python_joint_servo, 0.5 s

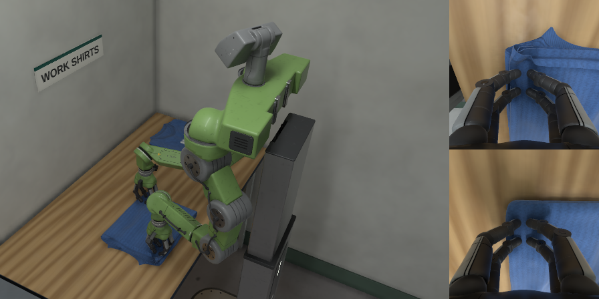R joints -13 -1 27 65 144 111 -23, 479 -102 829, 0 0 -100, -100 0 0, 7, tips 19 -12 147, 18 11 147, -18 11 146, -18 -12 147. L joints -21 -42 38 93 146 108 -13, 281 116 828, -1 -1 -100, 100 0 -1, 8, tips 18 11 147, 18 -13 146, -18 -12 147, -18 11 146. Torso joints 829. Base. Camera -308 1131 2195, 27 -76 -59, -91 -40 9
right.servo_j([-0.232, -0.019, 0.471, 1.138, 2.518, 1.934, -0.394])
right.gripper.move(0.007)
right.move_thumb(0.019, -0.012, 0.147)
right.move_index(0.018, 0.011, 0.147)
right.move_middle(-0.018, 0.011, 0.146)
right.move_ring(-0.018, -0.012, 0.147)
left.servo_j([-0.375, -0.735, 0.667, 1.625, 2.543, 1.893, -0.229])
left.gripper.move(0.008)
left.move_thumb(0.018, 0.011, 0.147)
left.move_index(0.018, -0.013, 0.146)
left.move_middle(-0.018, -0.012, 0.147)
left.move_ring(-0.018, 0.011, 0.146)
torso.move(0.829)
base.move(0.000, 0.000, 0.000)

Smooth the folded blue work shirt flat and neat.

right.servo_j([-0.242, -0.147, 0.578, 1.259, 2.441, 2.079, -0.460])
right.gripper.move(0.006)
right.move_thumb(0.019, -0.011, 0.147)
right.move_index(0.018, 0.011, 0.146)
left.servo_j([-0.348, -0.713, 0.754, 1.615, 2.468, 2.039, -0.332])
left.gripper.move(0.007)
left.move_index(0.018, -0.011, 0.147)
left.move_middle(-0.018, -0.011, 0.147)
left.move_ring(-0.018, 0.012, 0.146)
